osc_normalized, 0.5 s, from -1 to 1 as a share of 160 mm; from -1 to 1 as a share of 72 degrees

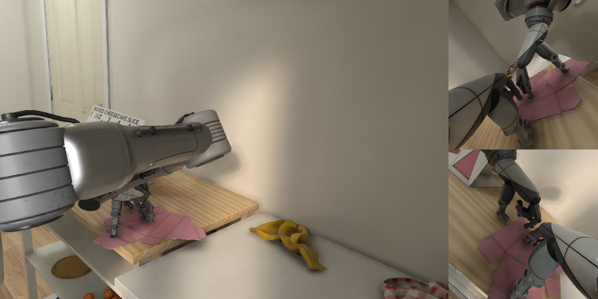R 584 111 15, 4 0 -100, 100 -9 4, 104, tips 9 -12 133, 25 112 135, 6 114 135, -11 113 131. L 669 161 24, -2 -34 -94, 6 94 -34, 29, tips 15 -19 122, 17 -82 124, 7 -47 80, -11 -43 72. Base. Camera -103 -596 527, 84 48 -27, 51 -86 6

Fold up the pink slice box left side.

[-0.053, -0.112, -0.003, 0.003, 0.007, 0.199, -1.00, -0.002, 0.010, 0.001, 0.000, 0.000, 0.000, 0.000, 0.000, 0.000, 0.000, 0.000, 0.000, 0.000, -0.002, 0.000, 0.000, 0.000, 0.000, 0.44, 0.000, 0.000, 0.000, 0.000, 0.000, 0.000, 0.000, 0.000, 0.000, 0.000, 0.000, 0.000, 0.000, 0.000, 0.000]
